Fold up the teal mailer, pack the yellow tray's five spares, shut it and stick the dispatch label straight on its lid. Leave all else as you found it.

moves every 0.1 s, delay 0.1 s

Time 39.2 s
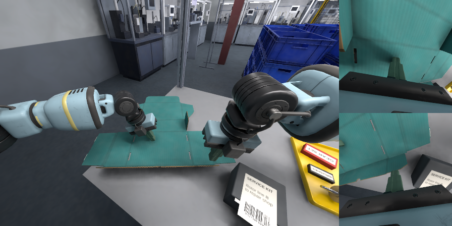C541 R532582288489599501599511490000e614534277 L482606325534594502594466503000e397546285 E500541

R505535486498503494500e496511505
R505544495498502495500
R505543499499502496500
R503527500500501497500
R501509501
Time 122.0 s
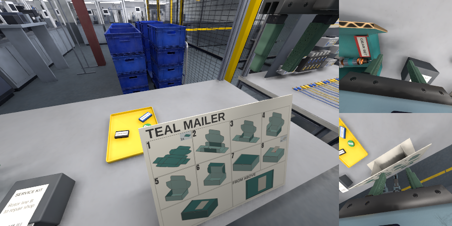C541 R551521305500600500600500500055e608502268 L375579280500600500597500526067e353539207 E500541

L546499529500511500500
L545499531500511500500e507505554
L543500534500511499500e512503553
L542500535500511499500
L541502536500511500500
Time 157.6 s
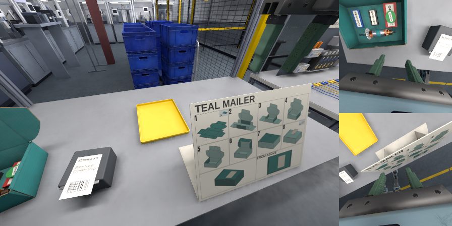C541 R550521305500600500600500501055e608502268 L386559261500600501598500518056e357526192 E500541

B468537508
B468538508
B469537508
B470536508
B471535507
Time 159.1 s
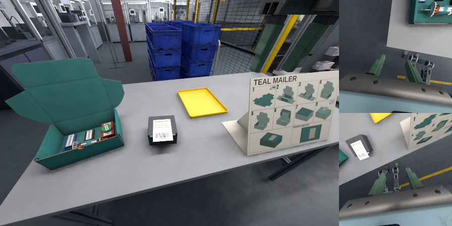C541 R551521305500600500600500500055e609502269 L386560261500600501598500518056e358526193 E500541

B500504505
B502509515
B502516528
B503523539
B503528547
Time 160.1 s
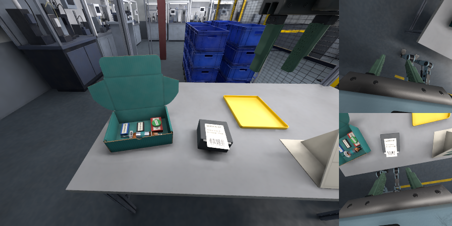C541 R551521305500600500600500500055e608502268 L386560261500600501598500518056e357526192 E500541

B503526544
B502520535
B501514524
B501507512
hold
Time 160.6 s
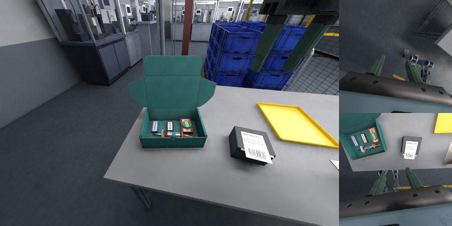C541 R551521305500600500600500500055e609502268 L386560261500600501598499518056e358526193 E500541

hold
hold
hold
hold
hold
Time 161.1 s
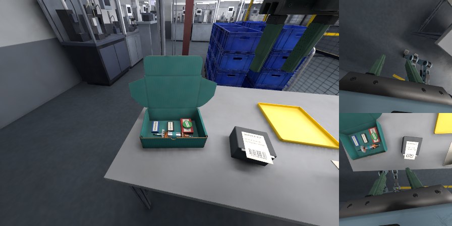C541 R551521305500600500600500500055e608502268 L386559261500600501598500518056e357526193 E500541

hold
R500507509507497502505 L516498520507504498504
R500515518514494504510 L532497540514508497509
R501519523516493506500 L538498547517509497500
R501519523516493506505 L537499545517509496514
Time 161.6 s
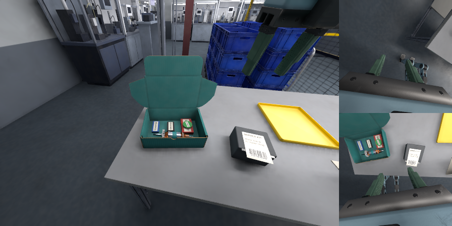C541 R550525310496599513600503506065e611504268 L395559272503599514599495510056e355530201 E500541

R500518522516493506500 L536499544517509496500
R498517522516493505505 L537499544517509496507
R497518522516493505500 L537498544517509496500
R497518522517493506505e517518491 L537496543517509496505e506520539
R498516522517494506500 L537495543518509496500e510520538
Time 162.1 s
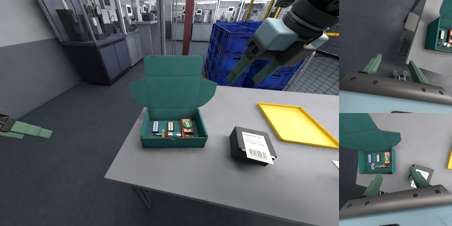C541 R550535323482590540597509522080e620515265 L415558296515589542599488490079e355544226 E500541

R499515521516494506505 L538494544518509496505e513521539
R499516521516493506500 L537496544517508496500e515519536
R499517521517493505505 L537495544517508496505e516520533
R499516521517493505500 L536496542517509496500e517521529
R498516522516493506505 L536497542518509497505e518521526
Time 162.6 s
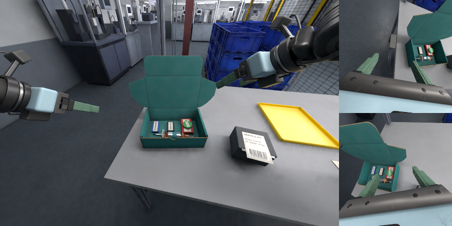C541 R549543334468571562592510537090e628526260 L436555320530570564594487470089e362555247 E500541

R498514522516493506500 L537497543518509497500
R499514521516493505504 L538498544517509496505
R499515520516493505500 L537497544517509496500
R499514518516494506500 L534497541516508497500
R500509511510496504500 L520498525511505498500
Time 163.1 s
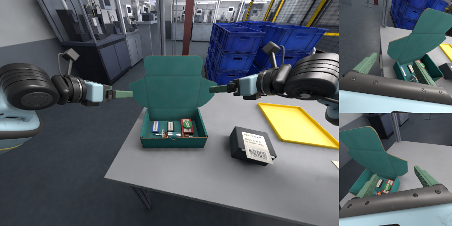C541 R547551346452546575586505551099e633537256 L456553343546545576587493451099e375567262 E500541

L506500509
hold
hold
hold
hold
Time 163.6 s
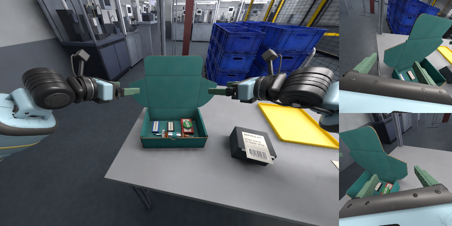C541 R548553348449541576584504554099e634541255 L460553347549540577585496448099e379570265 E500541

R500500499
R500500498
hold
hold
hold
R492506514 L507507512
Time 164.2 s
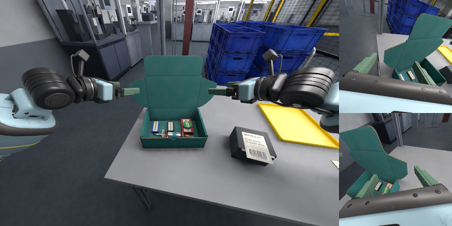C541 R548553347449541576584504554099e634541255 L460553347549540577585496448099e379570265 E500541

R483513528 L514514524
R480516532 L516517530
R483513528500501500503 L515515528500500500503
R486510520 L513510520
R489507513501501500482 L511506513500499500482
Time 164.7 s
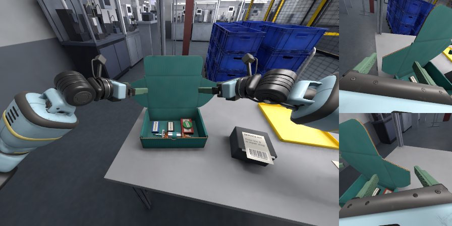C541 R540559359450541576584505553102e626543266 L466559358549540577585496448101e387573271 E500541

R493504506500504499500 L507503505500496500500
R495500500500508499477e493500507 L505500498500492501481
R497498495500513499500 L502499494500486501500
R497499493500518499481 L502498493500481501482e515503509
R495499492500521498500 L504499491499479502500
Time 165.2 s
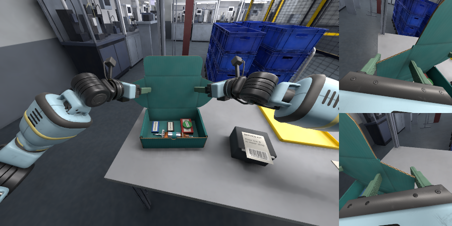C541 R538561362464542583592503539073e620546272 L468561361535541584593497463073e394575276 E500541

R490500490499521498475 L509500489498480502475
R493500492498518498500 L508501492498482502500
R493500493497514498474 L508501494498486501473
R493500494496511499500 L508500494497489501500
R493501494496509499481 L507500494495491501481
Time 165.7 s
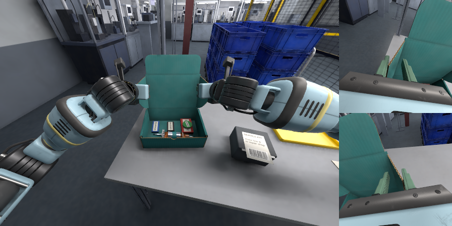C541 R535560358493545589600501507021e609545281 L471560356506544590600499494021e408575283 E500541

R494500495495505499500 L506500494495494501500
R496501493495502499500 L504501493495497501500
R498506485496503500500 L502507485496497500500
R498511479497505500494 L500511479498495500494
R499509485498504499500 L500509485
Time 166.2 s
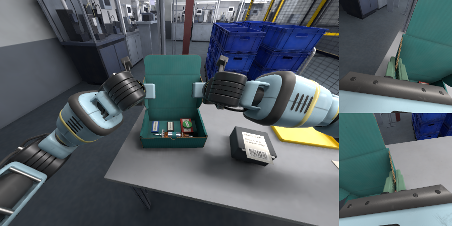C541 R532561352501551586600500498003e605544283 L474562350497551586600499503003e413575285 E500541

R502508493 L498508494
R502508495497501500500 L498508495499499500500
R502509491495501500500 L499509492500499500500e496503497
R501511487493501500500 L499510487502499500500e494505496
R501513484492501501500 L499512484504499500500
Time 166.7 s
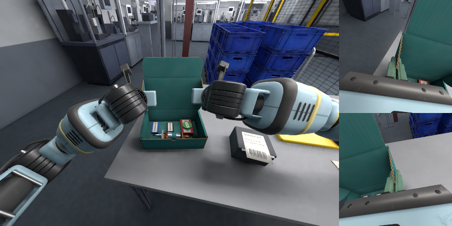C541 R532562348503551586600500496003e605544283 L474563346496546589600499505003e412577284 E500541

R501514484492501501500 L499515482505499500500
R502515484491501501500 L499516482505499500500
R502516485491500501500 L500517483505499500500
R502516486491500501500 L500518484506499499500
R502517488491501501500 L500520485506500499500
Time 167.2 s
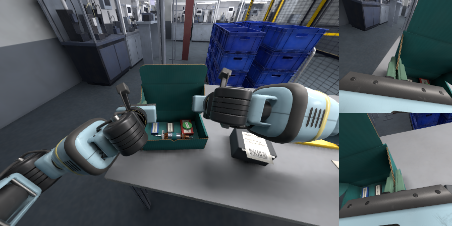C541 R532567339502558582600501497002e607546282 L474566338495530595600499506003e408582279 E500541

R502516489492501501500 L500521486505500499500
R502515491492501501500 L500521489504500499500
R502512494493501500500 L500520491503500499500e494509490
R502508497 L499517494
hold
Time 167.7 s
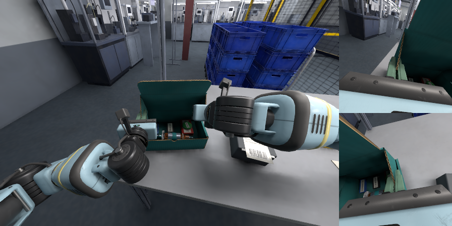C541 R532574334500565576600503497003e608548281 L474572332495514599600498506003e404588274 E500541

hold
hold
R501501502497501499515
hold
hold
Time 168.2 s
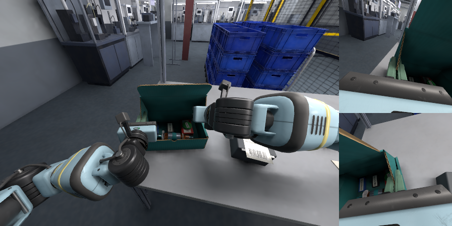C541 R532575333500566575600503497012e608549282 L474573331495514599600498505003e403589273 E500541

hold
R500501499
R500505491
R501511482
R500512479
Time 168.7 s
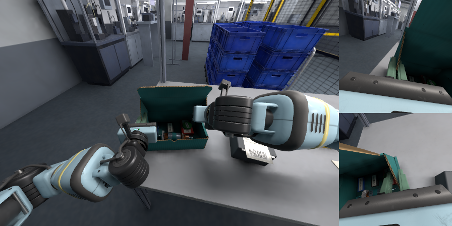C541 R533576331501567574600502497017e608550281 L474574331495514599600498505003e403589273 E500541

R500510482
R499507490
R504503497499500501500
R523501500491498502500
R544499500483497504503
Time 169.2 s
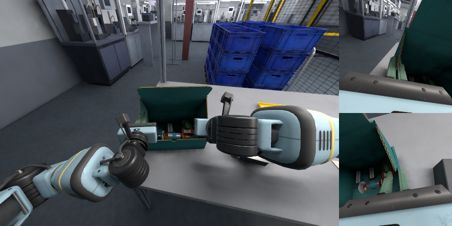C541 R534580324500569573600503497017e613551277 L474574331495514599600498505003e403589273 E500541

R551492501479496505500
R546484504478495506490
R528470511478495507500e510478489 L499506501497500499500
R511457516478495506488
R501451518478495505500
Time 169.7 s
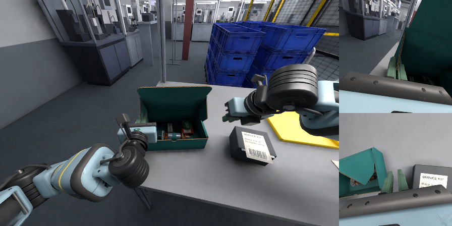C541 R555573327488589544599512501010e626544265 L474574331495514599600498506003e403589273 E500541

R498452518479495505493
R496454515480496505500
R493457512480496505500e465468522
R479464509485497504500e465463517
R462474506493499502500e465467514
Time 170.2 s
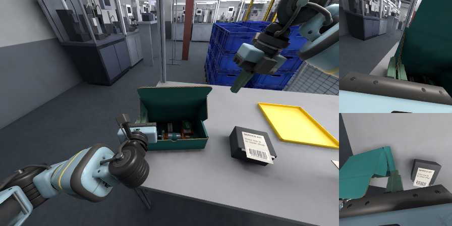C541 R553545335475597502597525504000e607525280 L474574331495514599600498505003e403589273 E500541

R450486503
R446495501
R444500499
R444501497
R459502491
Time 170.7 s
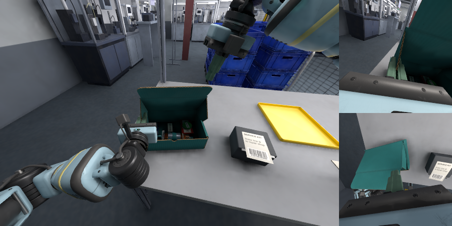C541 R528540335475597499597525503000e592519286 L474574331495514599600498505003e403589273 E500541

R483502483
R499505477
R503509475e520503494
R501515477
R499519480
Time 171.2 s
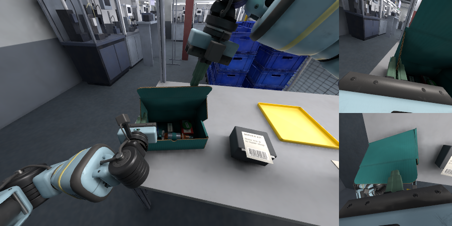C541 R518542326475597499597525503000e591519286 L474574331495514599600498505003e403589273 E500541

R499523485
R498525489
R498526494
R499526499
R499524503
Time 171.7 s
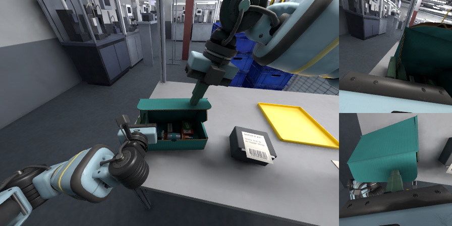C541 R518554318474597499597526503000e597526285 L474574331495514599600497505003e403589272 E500541

R499522505
R499516505
hold
hold
R500505501 L500501502497500499517
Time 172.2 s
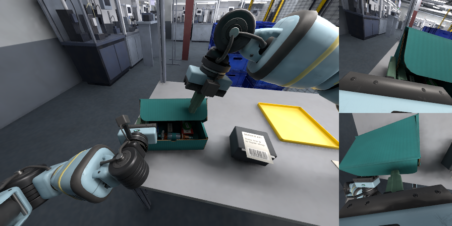C541 R518560320474597500597526503000e598529286 L474575331495515599600497505003e403589272 E500541

hold
L500501501498500500500
hold
hold
L499504491494502501500
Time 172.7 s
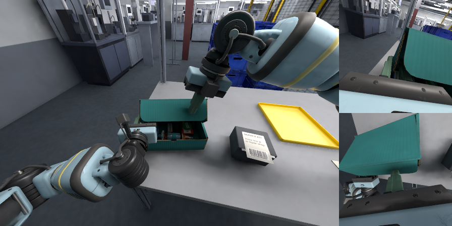C541 R518560319474597499597526503000e598529286 L474575331495517598600497505020e403589273 E500541

L498510476486506502500
L498513470480507502500e494498498
L499512476478505501505e501496503
L495508484478504501500
L488505490480504501500
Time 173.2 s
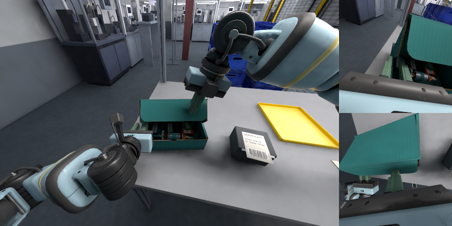C541 R518561319474597499597526503000e598529286 L474579320503542591600500497022e402589272 E500541

L477501495479504502500
L466497500476506502500
R500502502 L462490508474505500500e474475499
L465482517473502496492e475461506
L473476525473499493500e481452512
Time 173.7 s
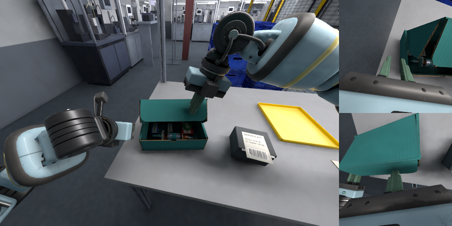C541 R518561319474597499597526503000e598529286 L460579319509575565599499488025e393582271 E500541

L481474529472498492500e493449517
L490474530473499492491e505452520
L498476529476499492500e514456521
L504479527478499493495e519457520
L517483525482499495500e527460520
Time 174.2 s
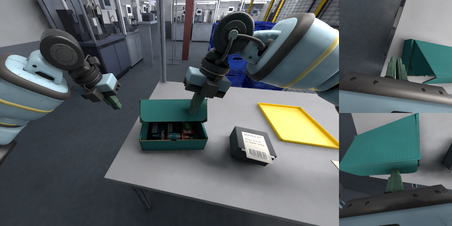C541 R518561319474597499597526503000e598529286 L451565334520596522598480495005e392556281 E500541

L531487522486499496500e534461520
L543493515492499498500e534468516
L548498508e532480512
L550503501
L550506497
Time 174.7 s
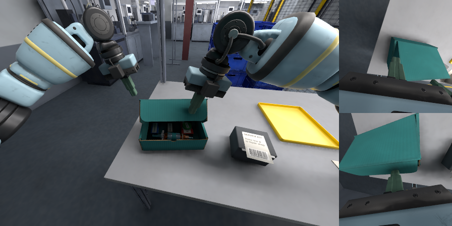C541 R518561319474597499597526503000e598529286 L469559344526597500597474502000e409537290 E500541

L543507493
L534506491
L519504493
hold
L500500500
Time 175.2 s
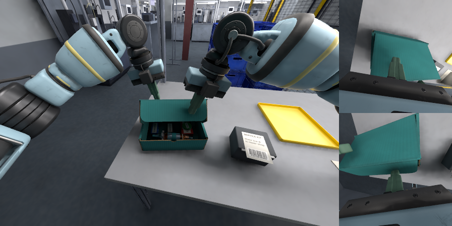C541 R517561319474597499597526503000e598529286 L489562340525597501597475502000e421539293 E500541

hold
R500502501 L500501500
R500505497500501500500 L500503496
R500508492500502500500 L499505491
R500515490 L500507487
R501521492 L501509486
